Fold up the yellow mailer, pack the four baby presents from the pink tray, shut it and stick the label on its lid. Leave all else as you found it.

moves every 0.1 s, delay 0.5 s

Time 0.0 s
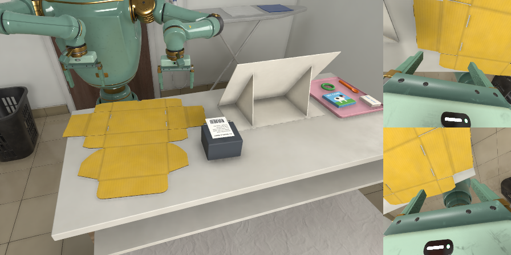C538 R398618471501600499400501497110e326554470 L485625478499600501400499494110e525581538

hold
R499500500 L499499500
R498500500 L498499500 B500501500
R496499500 L496500499 B499503501
R495499499 L495500499 B499504501
R494499499 L494500499 B499506501
R491500499 L492499498 B499507502
R491500499500501500500 L491500497500501500500 B499508502
R489499498 L489500497 B498509502
R488499498 L488499496 B498510502
R487499498 L486499496 B498511503
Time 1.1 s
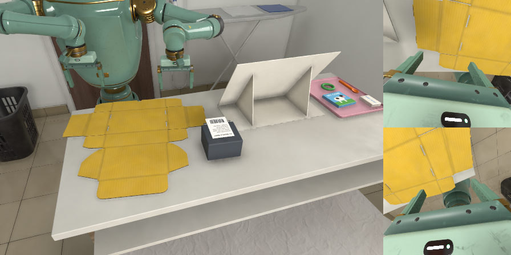C538 R398618471501600499400501496110e326554470 L485625478499600501400499494110e526582536

R486500497500501500500 L485500495500501500500 B498512503
R484500498 L485500495 B498513503
R483500497 L484499496 B497514504
R483499497500501500500 L483499496500501500500 B497515504
R483499498 L483499495 B497515503
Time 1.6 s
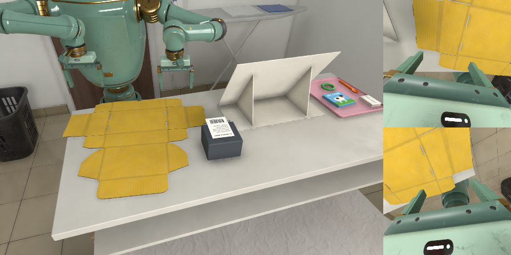C538 R397618471502600499400501496110e326554471 L485625478499600501400499494110e529585533

R482500497500501501500 L482500493 B497515503
R481500496 L481500494500501501500 B497516504
R481499497500501500500 L481499495 B497516504
R481499497 L482499495500501500500e489506483 B497516504
R480500497500501500500 L481500494 B497516504
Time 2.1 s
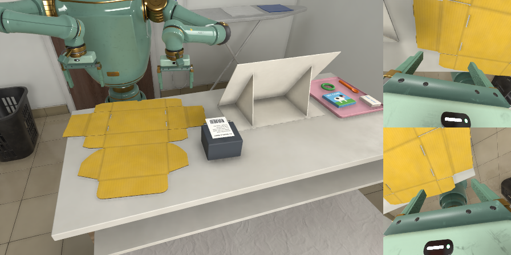C538 R398617471502600499400502497110e325553474 L485625478500600501400500494110e533588528

R481500497 L481500494499501500500 B497516504
R482499497500501501500 L482499495 B497516504
R483499497 L483499495500501500500 B497516504
R483500497500501500500 L483500495 B497515504
R483500497 L483500495 B498514503
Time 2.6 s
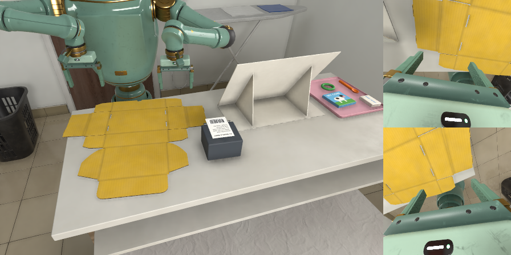C538 R397618471502600499400502497110e326553478 L484625478499600501400499494110e537590524

R483500497 L484499495 B498513503
R485500497 L485499495500501500500 B497513503
R487499498500501500500 L486499496e489504490 B498512503
R488499499 L488499497499501501500 B498511503
R488500498 L488500496 B498510502
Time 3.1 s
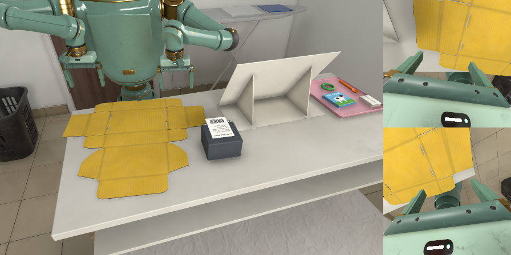C538 R398618471502600499400502497110e327553483 L485625478499600501400500494110e541591518

R490499499 L490500497 B498508502
R491499499 L492499498 B499507502
R492500499500501501500 L492499499 B499506501
R494500499 L494500498 B499505501
R496499500 L496500499500501500500 B499504501
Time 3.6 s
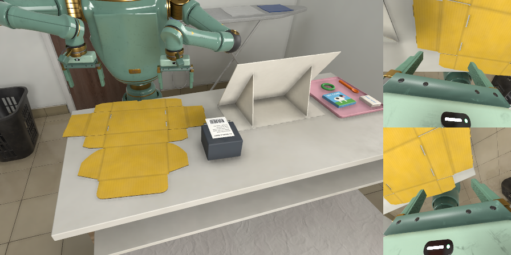C538 R398618471502600499400502497110e328553488 L485625478499600501400499494110e542592516

R498499500 L498499500
R499500500
hold
hold
hold
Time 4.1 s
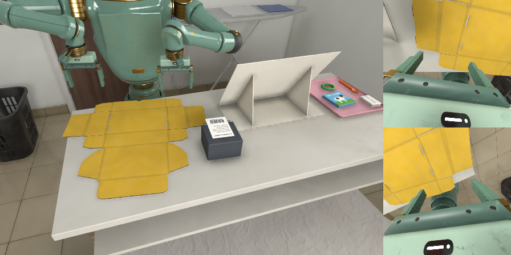C538 R397618471501600499400501497110e329553490 L485625478499600501400499494110e543592515

R505502511499500499460 L492501494
R510506522498499497460 L484502487500499500500
R513508526498499496460 L480503485
R514509526498499496460 L479504485500498500500
R515512528498499496460 L479507484e477508487
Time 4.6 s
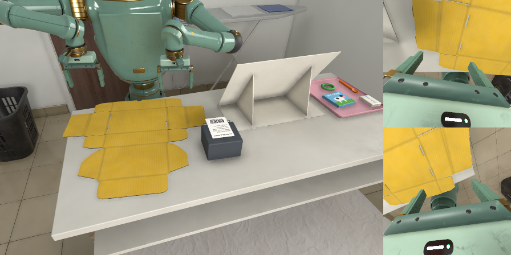C538 R397618471501600499400501497110e329553490 L485625478499600501400499495110e543592515

R515515529498498496469 L479509483499499500500e475511489
R516517528498498495500 L478511483499498500500e475512490
R516519526498499495500 L479513484499498500500e475512492
R515522523498499494500 L481515485499498500500e476513494
R514524521497498494500 L482516486499498500500e477513496
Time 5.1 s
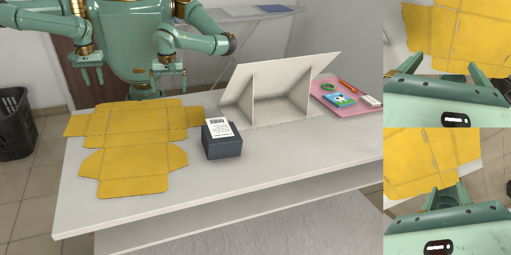C538 R403622483506600495400506496019e330557489 L475627471499600501400499492110e532593507

R513526517497498495500 L485517489499498500500e479514499
R512526512497498495500 L489518491
R510525508498499496500 L493518494500499501500
R507524504499499497500 L496518497
R505525501 L498519499499499500500
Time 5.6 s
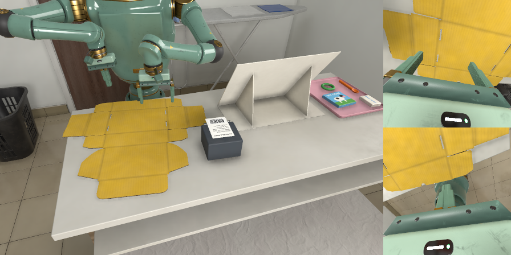C538 R412633497516598491401515493000e336567485 L464635462499600501401500489110e518600503

R505525500 L498519500
R504523500 L499519500
R503520500 L499517500
R501512501 L499511501
hold
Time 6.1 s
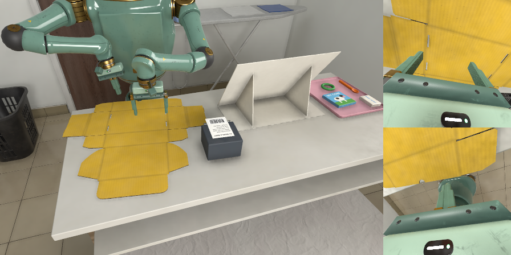C538 R417648502523597488403522489000e340578484 L459645458499600501401499487110e512607504

hold
hold
R500499497 L500501500
R501499495499500499500 L500503500e497505502
hold
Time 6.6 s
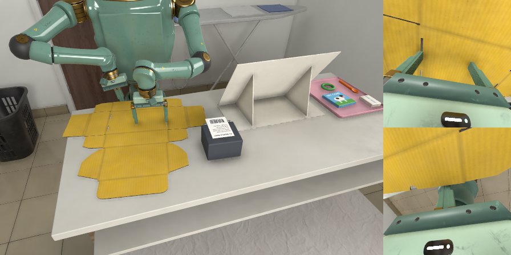C538 R419658502523597488403522489000e342584484 L459653458499600501401499486110e510611507

hold
hold
R500499498
R501499496
R501497497501500499500
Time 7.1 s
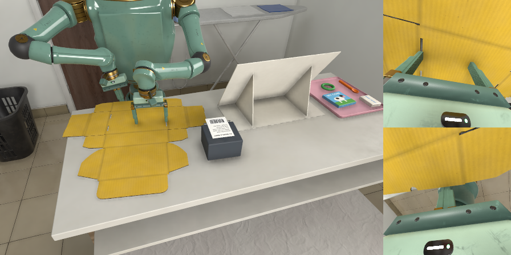C538 R419658501524596487403522489000e341584484 L459653458499600501401499486110e509612507

R501494498
R501492498501500499500
R501491498502500499500
R501489498502500498500
R501488498502499498500
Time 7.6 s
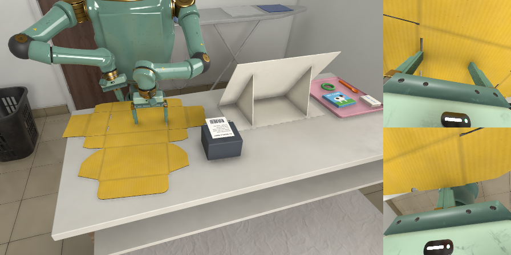C538 R419657500524596488403523489000e341584484 L458653458499600500401499486110e509612507

R502486496502499498500
R502485494503500498500
R502486494504499498500
R502487492504499498500
R501487490503499497500
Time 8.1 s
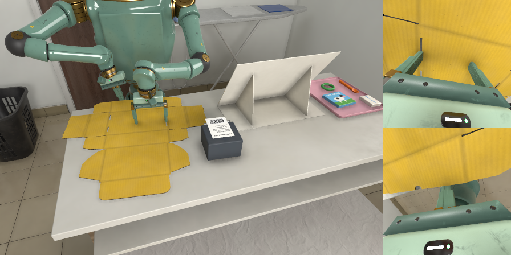C538 R419652499527596492404526489000e338581485 L458653458499600500401499486110e509612507

R501488491503499497500
R501492495
hold
hold
hold
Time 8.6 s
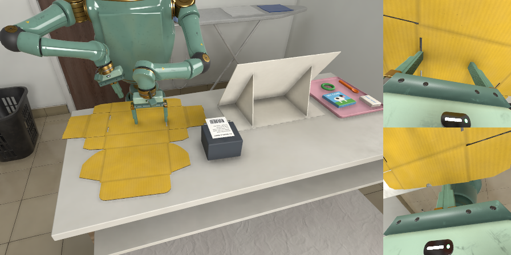C538 R420645495531595498405531490000e335576486 L458653458499600500401499486110e509612507

R496501502500500496500 L501504501
R492502503500499492500 L500506500
R490503504499498490500
R490503504499498489500
R490503503500499489500
R489503503500499488500
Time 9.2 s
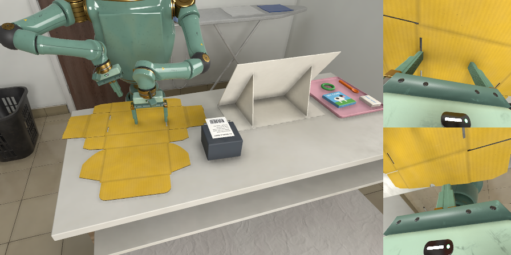C538 R420643494533594500406533490000e332576488 L458653458499600500401499486110e509612507

R490503503499498487500
R491504504499498487500
R492504504500498486500
R493504504500498484500
R495504504499498483500
